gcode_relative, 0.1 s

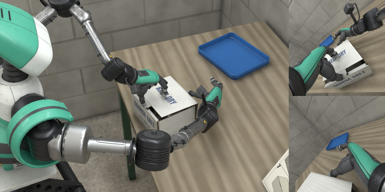R 662 -76 105, 1 95 -30, 100 1 5, 95, tips 15 -4 125, 24 106 124, 6 106 125, -10 41 66, -21 39 59. L 478 -66 138, 17 0 -99, -99 0 -17, 61, tips 14 -3 124, 24 -79 125, 6 -80 126, -10 -40 66, -22 -39 60. Base. Camera -119 -1173 1253, 34 67 -66, 87 -49 -5

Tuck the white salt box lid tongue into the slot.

T1 G91 G1 X0.0 Y0.0 Z0.0 A0.0 B0.0 C0.0 S96.0
T1 M100 (thumb) 0.9 -1.9 -1.1
T2 G91 G1 X-2.4 Y-0.4 Z0.1 A0.0 B0.5 C-0.1 S39.9
T2 M100 (thumb) -0.3 -2.4 0.0
